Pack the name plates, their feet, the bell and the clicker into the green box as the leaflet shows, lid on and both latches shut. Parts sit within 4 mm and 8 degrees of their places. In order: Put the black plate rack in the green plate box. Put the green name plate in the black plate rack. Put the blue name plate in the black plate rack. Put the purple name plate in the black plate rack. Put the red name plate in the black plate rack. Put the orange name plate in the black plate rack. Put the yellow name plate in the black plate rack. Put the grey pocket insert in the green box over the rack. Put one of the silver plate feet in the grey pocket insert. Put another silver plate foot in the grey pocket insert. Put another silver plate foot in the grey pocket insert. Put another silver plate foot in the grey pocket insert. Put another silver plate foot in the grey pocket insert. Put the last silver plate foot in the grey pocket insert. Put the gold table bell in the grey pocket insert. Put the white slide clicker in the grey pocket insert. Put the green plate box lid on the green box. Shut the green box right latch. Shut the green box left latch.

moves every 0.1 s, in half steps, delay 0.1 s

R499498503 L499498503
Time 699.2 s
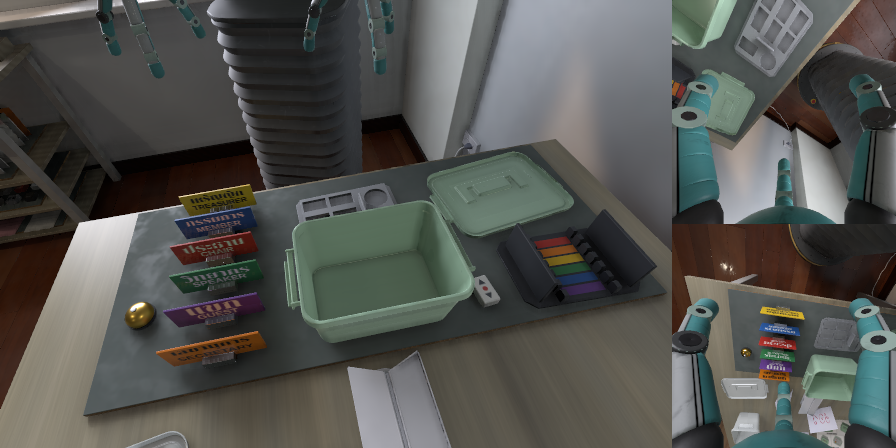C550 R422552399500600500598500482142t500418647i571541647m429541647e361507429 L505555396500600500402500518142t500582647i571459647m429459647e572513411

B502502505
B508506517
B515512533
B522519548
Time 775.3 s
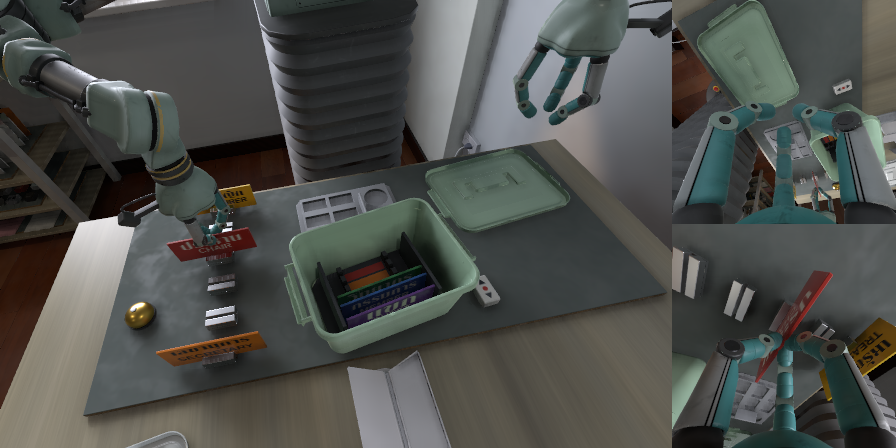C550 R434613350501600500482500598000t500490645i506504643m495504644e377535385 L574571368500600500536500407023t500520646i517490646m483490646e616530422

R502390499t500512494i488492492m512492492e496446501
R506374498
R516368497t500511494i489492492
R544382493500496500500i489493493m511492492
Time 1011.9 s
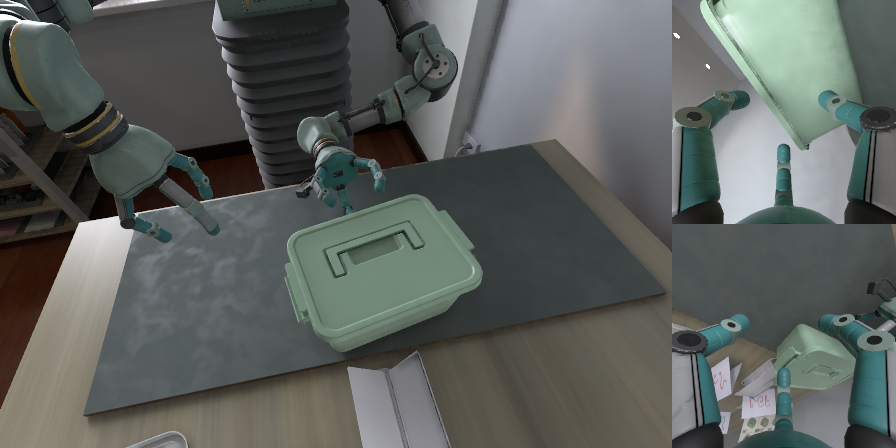C550 R441588336531595500588472539083t500450646i543524646m457525646e382534393 L502608360532497405501600498084t500550647i543475647m457475646e547588435

R516514485502522466500 L568486531509516501500
R518514484502520466500 L571488534511516501500e593438524
R519516486502520466500 L574488536511518501500
R516516485503520468500 L575486533511518501500
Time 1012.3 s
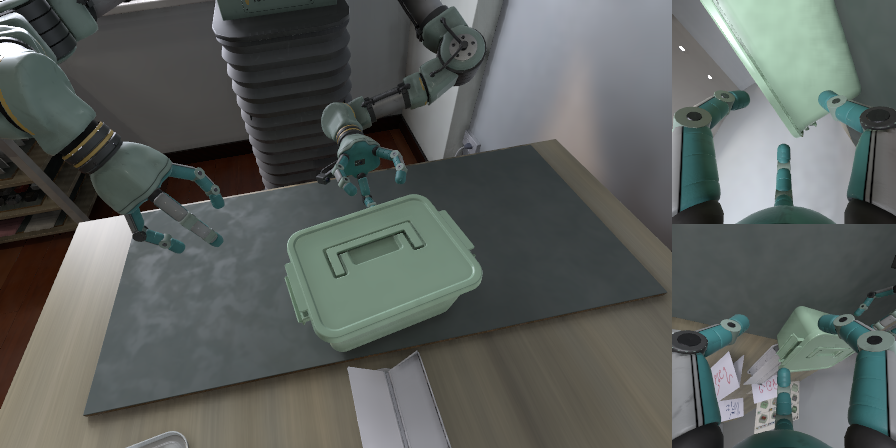C550 R445590333548588497585455528083t500450646i543524646m457525646e379541395 L512607364524502403501600503084t500550647i543475647m457475646e561581439

R516518485503522468500 L575486527511518501500
R516518483502522466500 L575488519511518501500e582418533
R516520483500522466500 L576488508511520501500
R516520483500522466500 L577490497513522502500
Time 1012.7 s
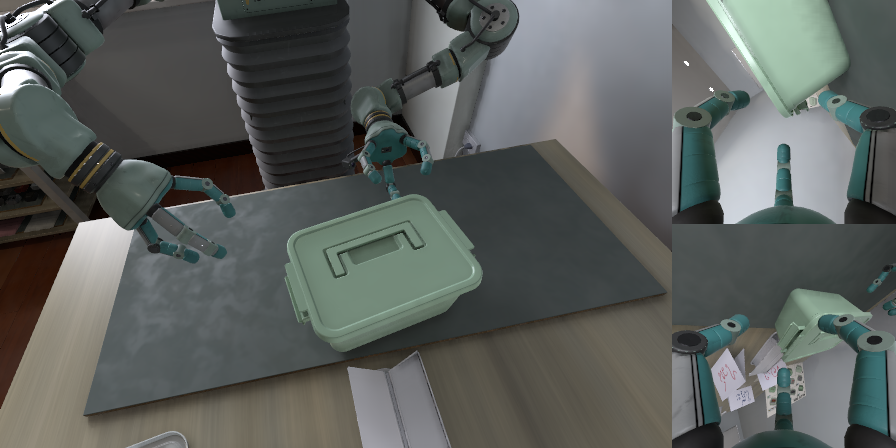C550 R448593330562578492578440518083t500450646i543524646m457525646e377549396 L523605369514508401501600509084t500550647i543475647m457475646e575569445

R518518484502522466500 L576490487513522502500e567424548
R519514486503522468500 L573490479515522502500e558436553
R519514488503520468500 L567490473513520500500
R520512490501518470500 L558492470513520500500e535458537
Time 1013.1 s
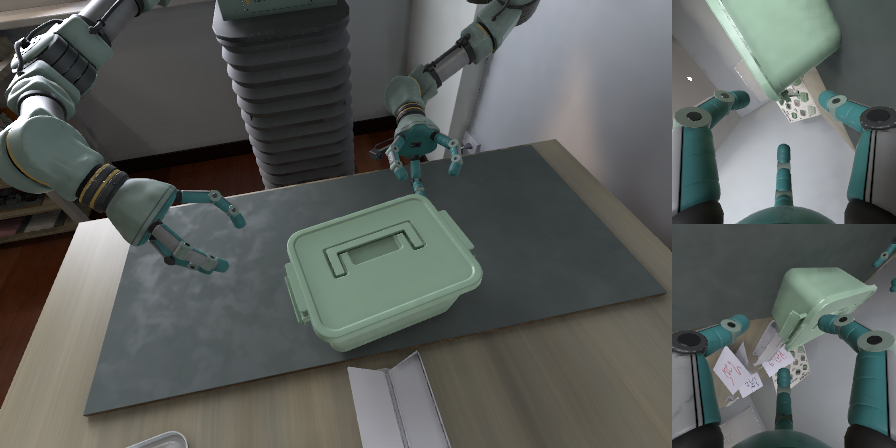C550 R451596326573566485568427508083t500450646i543524646m457525646e375558398 L535605367502515401501599515084t500550647i543475647m457475646e586557452

R522514489501516475500 L544494467510516499500
R525514486501516477500 L532496467508512500500
R529510485500514479500 L520496464506510500500
R531512484500514479500 L513494462
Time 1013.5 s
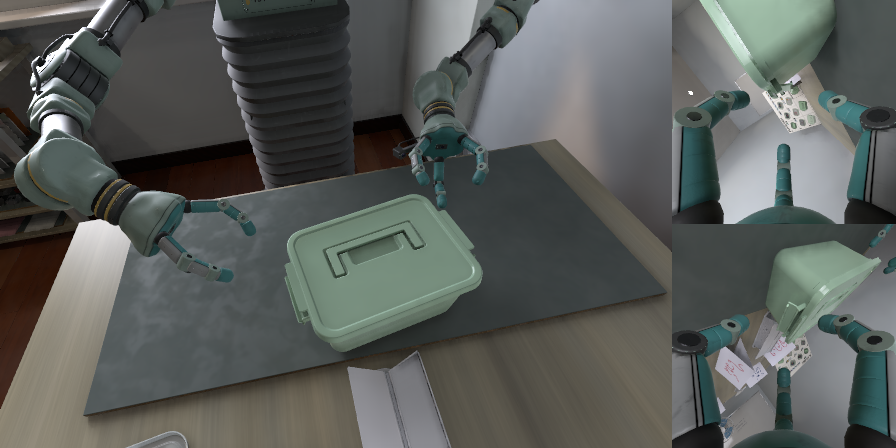C550 R455598324581555479556417501083t500450646i543524646m457525646e376565400 L543604362493521402503598521084t500550647i543475647m457475646e591551457

R531510486500514479500 L509496462503506501500e489486478
R534510487502514479500 L507494462503504501500
R532510488502514479500 L505496463503506501500
R532508488502514479500 L505496461e489506485
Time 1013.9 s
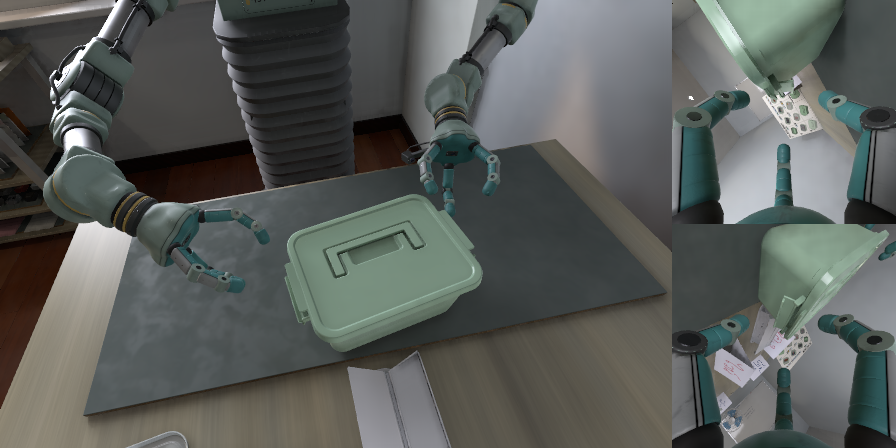C550 R460600321585546473547412497083t500450646i543524646m457525646e380571401 L545604356489523403503597523084t500550647i543475647m457475646e590549455

R532508488502514479500 L503496461504504499500
R532508488502514479500 L503496461504504499500
R532508488500514479500 L503496463504504499500
R532508488500514479500 L505496467503504501500
